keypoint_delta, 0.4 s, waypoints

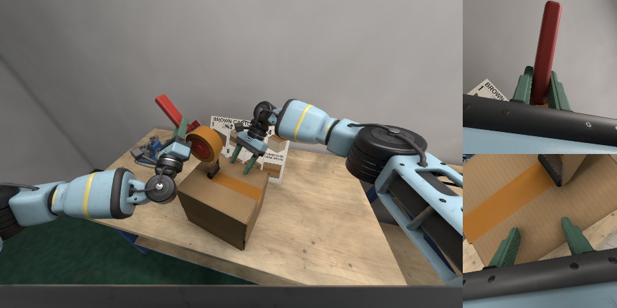R 29 415 405, -44 82 -37, -64 0 77, 64. L -155 248 427, 11 -41 90, 68 -63 -37, 22. Base. Head 0 41. Camera 1439, 0 66 75, 100 0 0

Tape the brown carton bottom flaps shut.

R498506500505500496500501503 L420518543471527517505503498 B500500500 E503500
